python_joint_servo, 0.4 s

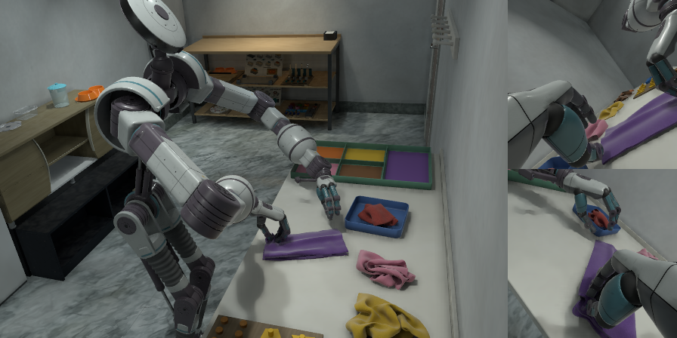R joints 90 45 -123 135 10 -72 101, 434 -81 28, 0 0 -100, 97 24 0, 3, tips 22 51 149, 29 73 152, 6 75 152. L joints 61 49 -79 95 0 26 53, 639 36 71, 25 -69 -68, -23 64 -73, 39, tips 21 -28 153, 30 -88 154, 6 -88 154. Torso joints 530. Base. Camera 716 -1452 1024, -21 87 -45, 98 20 -7
right.servo_j([1.575, 0.793, -2.152, 2.355, 0.168, -1.251, 1.755])
right.gripper.move(0.003)
right.move_thumb(0.022, 0.051, 0.149)
right.move_index(0.029, 0.073, 0.152)
right.move_middle(0.006, 0.075, 0.152)
left.servo_j([1.063, 0.862, -1.380, 1.650, 0.001, 0.447, 0.933])
left.gripper.move(0.039)
left.move_thumb(0.021, -0.028, 0.153)
left.move_index(0.030, -0.088, 0.154)
left.move_middle(0.006, -0.088, 0.154)
torso.move(0.530)
base.move(0.000, 0.000, 0.000)

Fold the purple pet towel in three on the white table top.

right.servo_j([1.569, 0.793, -2.154, 2.358, 0.160, -1.256, 1.758])
right.gripper.move(0.000)
right.move_thumb(0.025, 0.071, 0.142)
right.move_index(0.029, 0.056, 0.147)
right.move_middle(0.006, 0.065, 0.150)
left.servo_j([1.064, 0.862, -1.380, 1.651, 0.001, 0.446, 0.934])
left.gripper.move(0.040)
left.move_thumb(0.022, -0.028, 0.153)
